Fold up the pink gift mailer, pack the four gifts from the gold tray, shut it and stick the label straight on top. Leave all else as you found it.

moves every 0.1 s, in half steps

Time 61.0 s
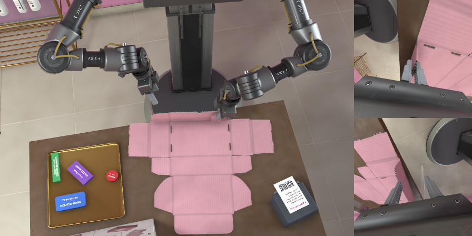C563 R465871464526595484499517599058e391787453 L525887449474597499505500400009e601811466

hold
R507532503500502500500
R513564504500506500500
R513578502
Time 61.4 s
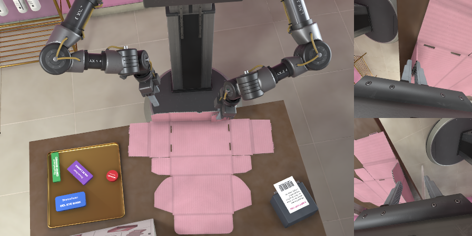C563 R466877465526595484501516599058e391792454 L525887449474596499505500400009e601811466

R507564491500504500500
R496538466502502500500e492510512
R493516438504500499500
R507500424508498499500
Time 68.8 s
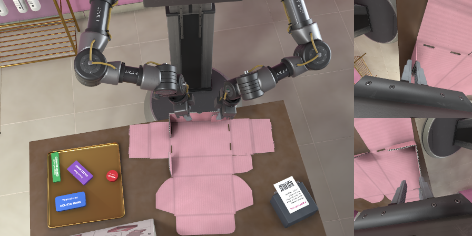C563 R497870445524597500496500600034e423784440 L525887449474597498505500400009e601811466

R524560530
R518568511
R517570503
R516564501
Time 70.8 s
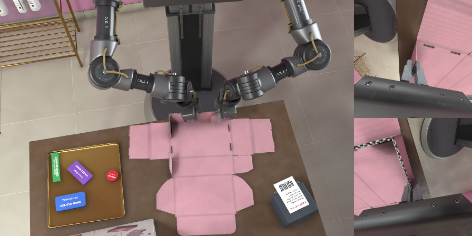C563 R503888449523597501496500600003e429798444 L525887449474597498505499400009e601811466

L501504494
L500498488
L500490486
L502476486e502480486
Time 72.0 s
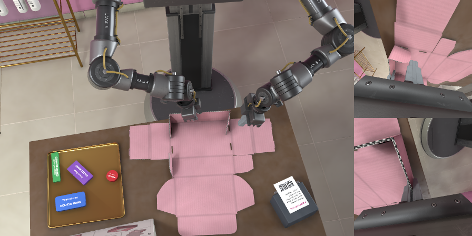C563 R503888449524597501496500600003e428798445 L546871431461592495505496400000e622795469

R494488501502500486500e462496505 L559516419496500513500
R494488501502500486500 L552524416496500511500
R496488501502500486500 L548532416498498511500
R496490499502500486500 L546538425497498509500
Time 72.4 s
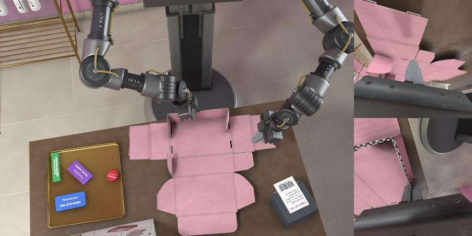C563 R502885449533594501496500600003e421798445 L557875415454588493506495400000e622794468

R496494501 L533548435497498507500
L517560448497500505500
L498574468
R500500500 L481578485500500500500
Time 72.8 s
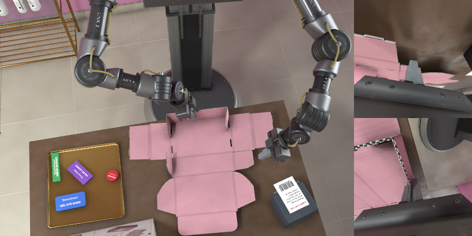C563 R501884449536593501496500600003e418798446 L562886404450586492506494400000e612798463

L461558497
L449524499
L447480499499498496500
L451452500499498494500
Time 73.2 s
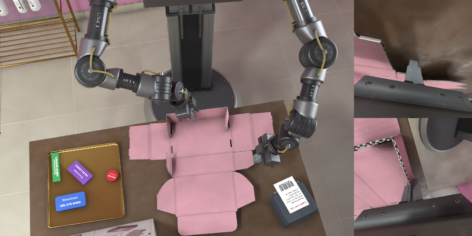C563 R501885449535594502496500600003e418798446 L554892403451587492507494400000e604802461

L462440503498500490500
R508496499 L466442504498500488500
L462448503499500484500e495468483
L453456500499498484500e477468474
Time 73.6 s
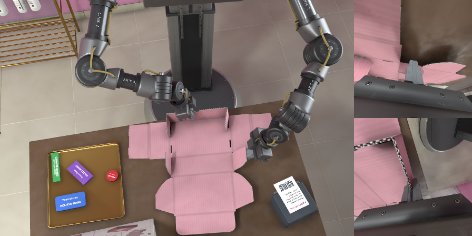C563 R501884449536593501496500600003e418798446 L547881403458590490507492401000e606797460

R502502500500500500500 L445474497499500484500
R502506502501500504500 L440494496499500484500
R505512503500498510500 L443522498499500482500
R508512501500498514500 L449542499497500484500
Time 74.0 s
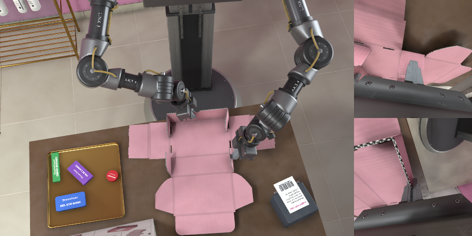C563 R502885449533594501497500600003e421798446 L536879402469594489506491401000e595794454

R508514501501498516500 L455558500498500490500
R506512499500498512500 L463562498
R504510499499498508500 L469560499
R502506500500498502500 L474554501
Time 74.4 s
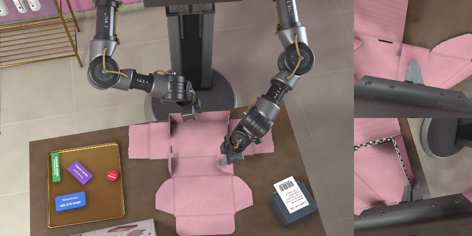C563 R503888449523597501496500600003e429797444 L528891402473596489506490401000e583800453

L484534501
R498504502
hold
hold
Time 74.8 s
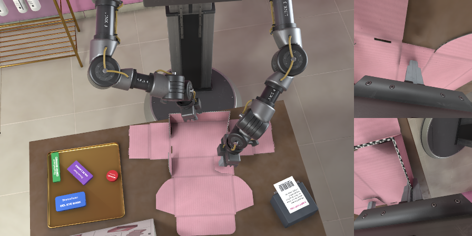C563 R503888449524597500497501600003e429798444 L526894402473596488506490401000e579802454

hold
R500502500 L520468501494512499500
L542430499487524496500
R498500500 L567412501481532497500
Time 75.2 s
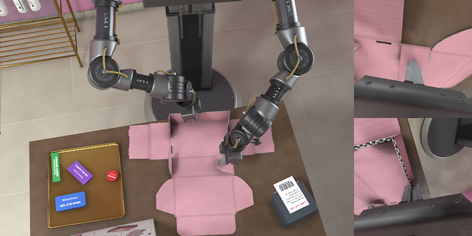C563 R503888449524597501496500600003e430798444 L530888402473595487498486401000e587799454

L573424512480536499500
L578434519478538502500
R500498502 L572440518478538502500
L566454519480536499500e588462529
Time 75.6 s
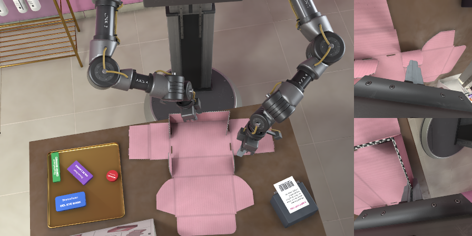C563 R503888449524597501496500600003e429798444 L544875405469593480475472408000e608791458

R500498500502500498500 L556468519481536495500e570468527
R498496500501500494500 L551484524483536493500
R498492500500500490500 L547492524482536491500
R496490501500500488500 L545498527484536489500
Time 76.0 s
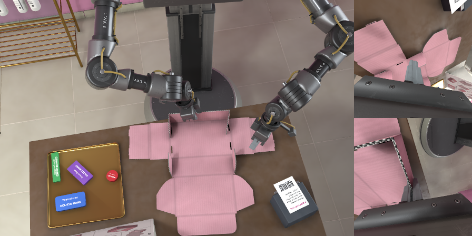C563 R502887449527596501496500600003e427798445 L555870409468592476452462421000e621786464

R496490499500500488500 L542500529482536489500
R496492501500500490500 L539500528482536489500
R496494501502500489500 L539498528482536489500
R498494502502500489500 L539496526482536489500
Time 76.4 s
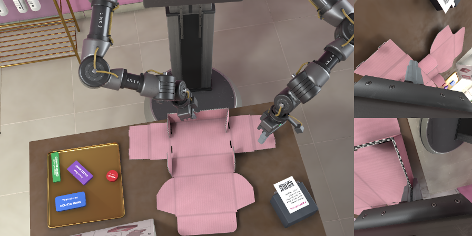C563 R502885449533594501496500600003e421798446 L563870415469591472431458441000e629784470

R496494499502500489500 L541498527482536489500
R498494498501500492500 L543496527482536489500
R498494500501500492500 L545496527482536489500
L543498527482536489500
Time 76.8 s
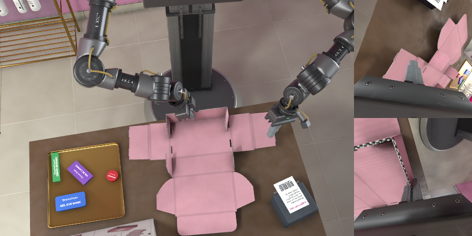C563 R501884449537593501496500600003e417799447 L571869420469590469416458465000e637782478

L541500525482536489500
L539504526482536489500
L537510524482534489500e529492538
L532534519485522495500e520508533
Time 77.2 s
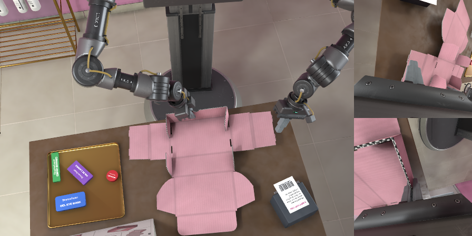C563 R501884449538593501496500600003e416799447 L579870425467588465408463492000e644781486

L526558512486508500500e511528531
L521580506487498504500
L512580500487494504500
L482566499493496505500
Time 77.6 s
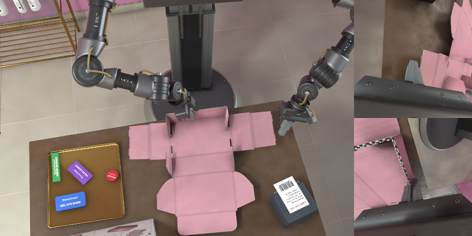C563 R501884449538592501496500600003e416799447 L583883427466584458408461498000e645788491

L451538500497498505500
R500502500500500502500 L451496498
R502506498501500504500 L469462499
R508506499501500506500 L477444498
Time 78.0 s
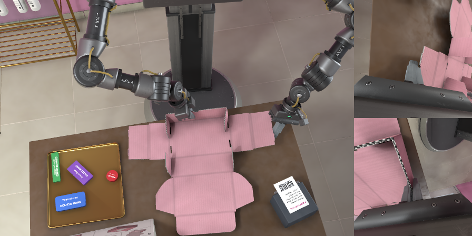C563 R501885449536593501496500600003e418798446 L576885426464583457409459497000e642792489

R511508502499500508500 L471446499
R509512503500500510500 L461452497500500502500
R506512501500500512500 L452460494501500504500
R504512499500498512500 L438462496e482488469
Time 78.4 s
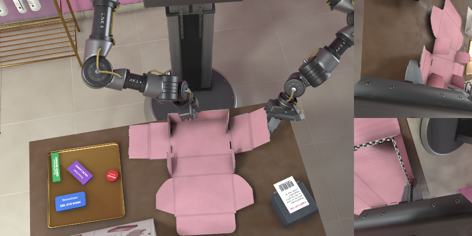C563 R502887449528596501497500600003e425798445 L569875426464582457409458497000e642788486

R504510499500498510500 L431462500
L421458502500500498500
L424454497501500494500
L476450490507502491500
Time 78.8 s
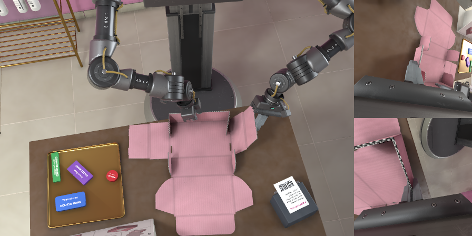C563 R503888449524597501497500600003e429798445 L556867426464583457409459497000e636786478

L535456478510504488514
L552464463514504485509
L522476453515504483522
L478486441519504479500
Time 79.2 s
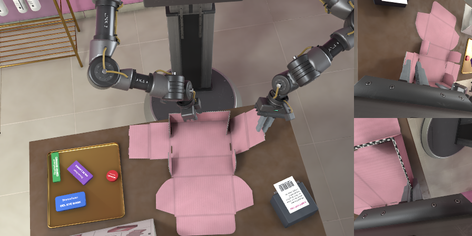C563 R503888449524597500496500600003e429798445 L561860420471589464405468497012e633777471

L446494436520504474523
L428500435519504470500e356468397
L429508443517504471500
L441526453512502476500
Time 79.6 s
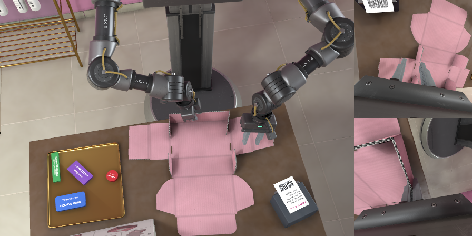C563 R502888449524597501496500600003e429798445 L549860407487596477401486497035e608772453

L453546463509502480500
L458560467505500483500
L460562468504500485504
L472544480502500489500
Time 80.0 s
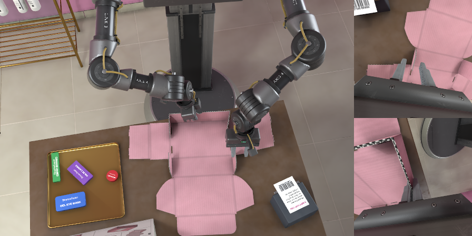C563 R503888449524597500496500600003e429798445 L540870400498598483400498497035e585777446

L488518492
hold
L504500501498500500497
hold
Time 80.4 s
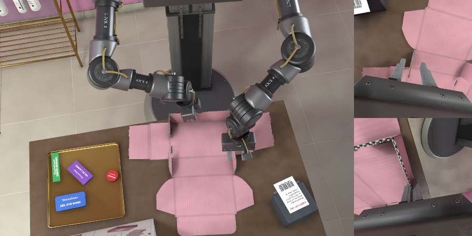C563 R503888449524597500496500600003e429798445 L539873399500598483400500497039e581778446

hold
hold
hold
hold
hold
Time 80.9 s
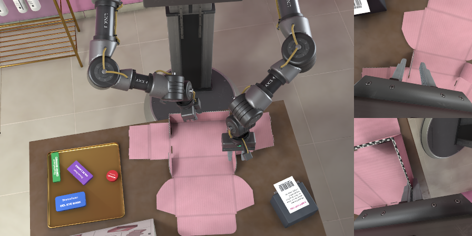C563 R503888449524597501496500600003e429798445 L539873399500598482400500497036e581778446

R500504500502500500506 L502522498500500500503
R500506500 L503542495500498500496
R502510500 L501554494
R502512500 L499546492500500500496
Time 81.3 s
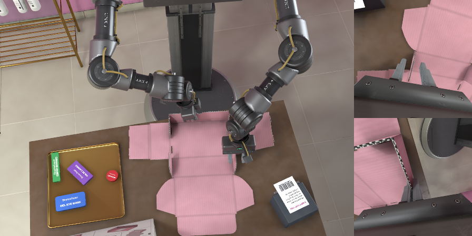C563 R503888449524597501496500600003e429798445 L539879399501598483400500496032e579783446

L497530494
R500512500500500500500 L500514498
L500502498500500500496
hold
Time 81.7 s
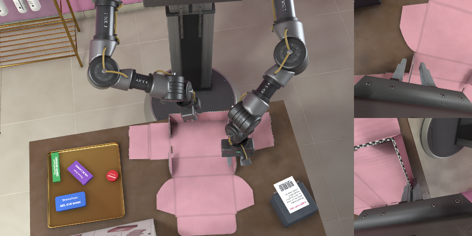C563 R503888449524597501496500600003e429798445 L539883398501598483400500497035e577785447

hold
hold
hold
L502502498500500500496
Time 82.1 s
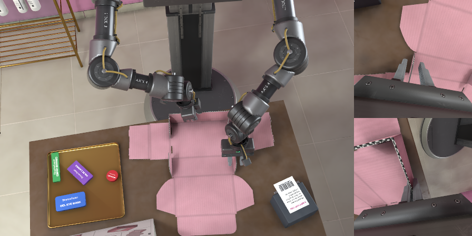C563 R503888449524597501496500600003e429798445 L539883398501598483400500497029e577785447

L502502498500500500496
L500502498500500500496
L500500498500500502496
L500500500500500502496
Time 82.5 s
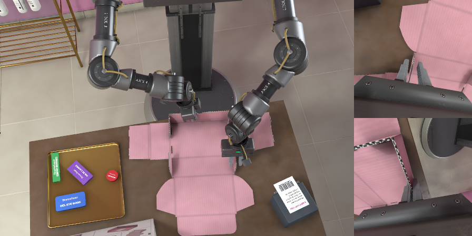C563 R503888449524597501496500600003e429798445 L539883398500598483400500497021e577785447

L502500500500500500496
L500502498500500500496
L500502498500500500496
L500502498500500500496
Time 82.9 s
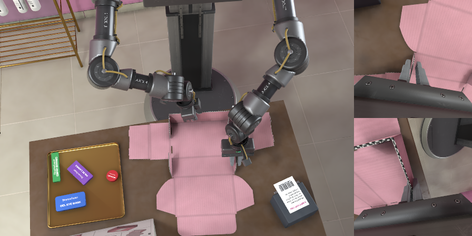C563 R503888449524597501496500600003e429798445 L539883398500598482400500497013e578785447

L502500498500500500496
L502500498502500500497
L502500500502500500497
hold
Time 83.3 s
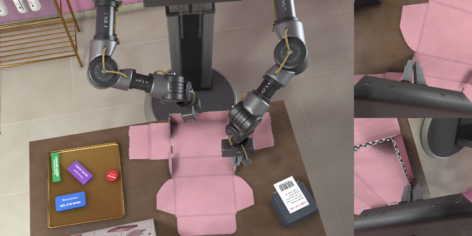C563 R503888449524597501496500600003e429798445 L539883398500599483400500497006e577785447

L500502498500500500497
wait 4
L502504498500500500506
hold
L502504498498500498500
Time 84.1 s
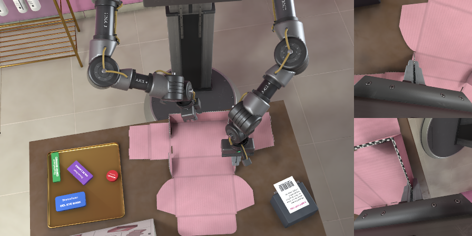C563 R503888449524597501496500600003e429798445 L539883399500599483400499497002e577785447

L500500502489500498500
L499496508479500498500
L498492514471500499500
L498488521467500500500
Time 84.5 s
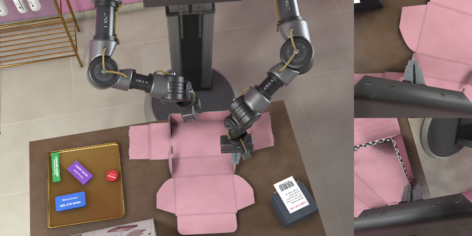C563 R503888449524597501496500600003e429798445 L538882400501596471400500496003e583785448

L497486529467500500500
R500512500 L497486539467500500500
L495490552474502501500e528508509
Re506500499 L495496564480502501500e520510509
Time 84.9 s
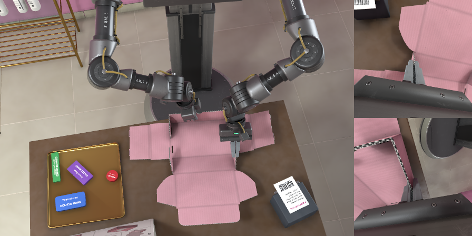C563 R503888449524597502495499600003e429798445 L539878406503586449400501495003e591786450

L492506568
L492514570500504502500
L493524566
L496532560
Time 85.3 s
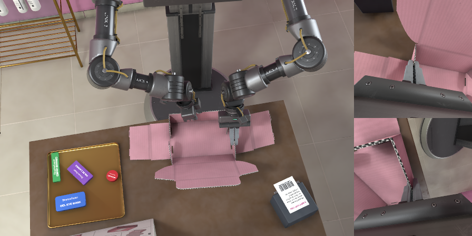C563 R503888449524597502495500600003e429797444 L538879417503582444400500495003e593789451

L497538551
L495540541510502500500
L495536529510502500500
L497528519510502500500
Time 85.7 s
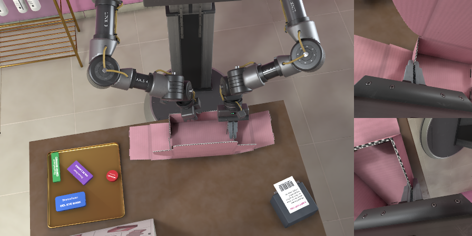C563 R503888449524597501495500600003e429797444 L538884425503584445400500495003e592794453

L497520509
L499514504508502501500
hold
hold
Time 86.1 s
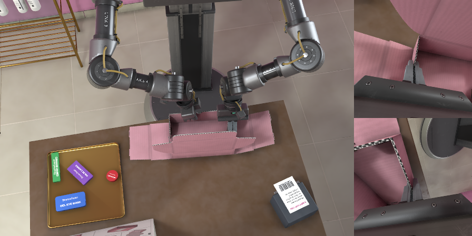C563 R503888449524597501495500600003e429797444 L538885427502585447400500496003e593795453

R502506498
R502502498500502500537
hold
hold
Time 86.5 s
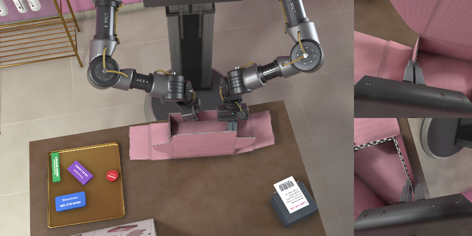C563 R503888449524597501495500600016e429797444 L538885426502585448400500496002e593795453

hold
hold
hold
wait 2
R498492500
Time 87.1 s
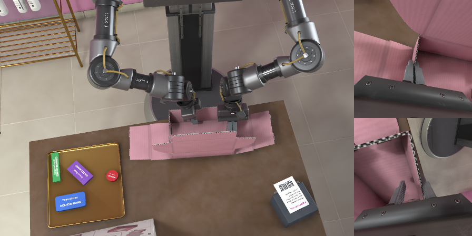C563 R503888449524597501496500600040e429798444 L538885426502585448400500496002e593794453

R489454504 L498510500
R476414502500500502521 L498512502
R456408481499500508500 L499514504
R438432456501498516540 L499516506
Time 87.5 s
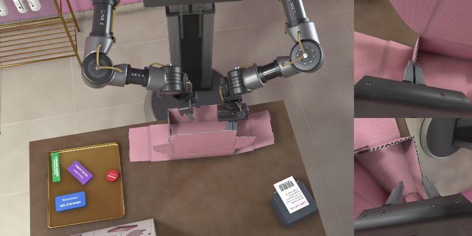C563 R499875449523597500496500600058e425789441 L538885427502585447400500496003e592795453

R423454430502498522533 L499516506
R417472421502498524520e487438486 L499514506
R423496430511498527500
R436518448519500527500e527476491
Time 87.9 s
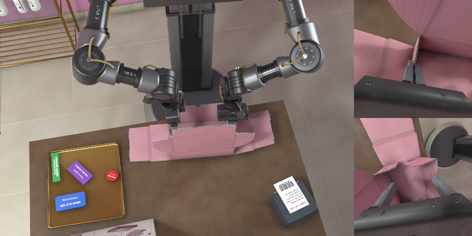C563 R483869436507600503494497600093e423778439 L538886428502585448400500496003e593796454

R463522474515502518500e533488492 L498508500
R486510488e517490495
R498502498500500502500e504498499
hold
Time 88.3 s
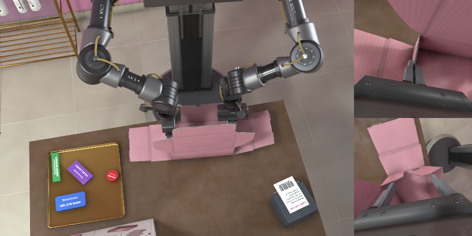C563 R479871432499600510496490599093e426776438 L538887428502585448400500496003e592796454

hold
hold
hold
R498514498500500500510 L498506500502502502490
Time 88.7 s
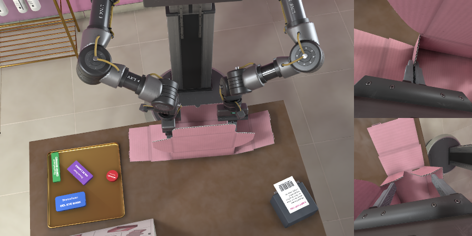C563 R479872432499600510496490599093e426776438 L538887428502585448400500496003e592796454

R494526499
R494532501
R496526499500500500486 L498506500502500500500
R501518492
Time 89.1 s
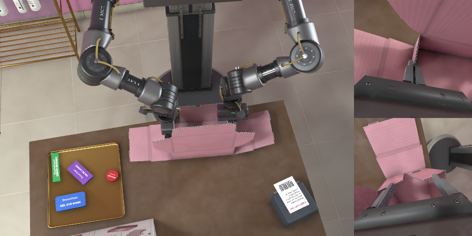C563 R478876432499599510496490599092e426780439 L538887428502585448400500496002e592796454

R501514484498500500468
R502518479494502499500
R501520482490502500488
R501520482486502500500
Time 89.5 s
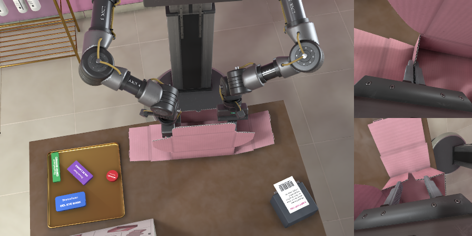C563 R478877429499600506496494600057e427780439 L538887428502585448400500496002e592796454

R500520486486502500500 L498506500504502501520
L498506500
R499520494496500499500
hold
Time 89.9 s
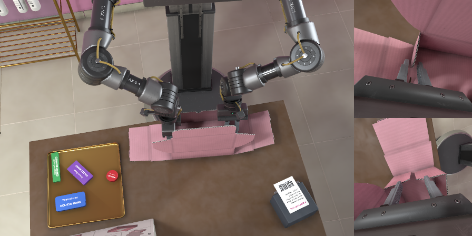C563 R479878428500600500497500600058e427780439 L537887428502586449400500497022e593796454

hold
hold
L498494498
L497458507
L501422516500500502494e499460484
